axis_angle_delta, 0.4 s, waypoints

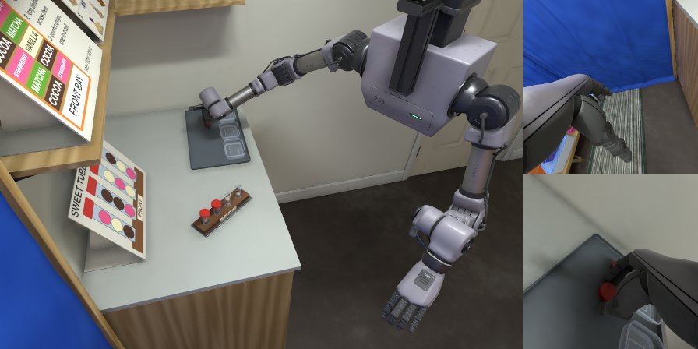R 238 -792 19, 0 0 -100, -50 -87 0, 43, tips 15 18 124, 23 76 125, 5 76 125, -11 40 66, -27 38 59. L 457 313 154, 0 0 -100, -100 0 0, 96, tips 15 12 123, 26 -105 124, 5 -106 125, -16 -106 122, -40 -102 103. Base. Camera 1023 394 1040, -50 -52 -70, -72 69 0

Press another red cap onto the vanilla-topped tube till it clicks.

right position: 0.0 -0.1 -0.1; rotation: -0.02 -0.23 0.97 0.5; gripper: 3.2; thumb: 0.0 0.6 0.0; index: 0.0 -0.6 0.0; middle: 0.0 -0.6 0.0; ring: 0.0 0.1 0.0; little: 0.0 0.0 -0.1
left position: 0.0 0.0 0.1
base: 0.0 0.0 0.0
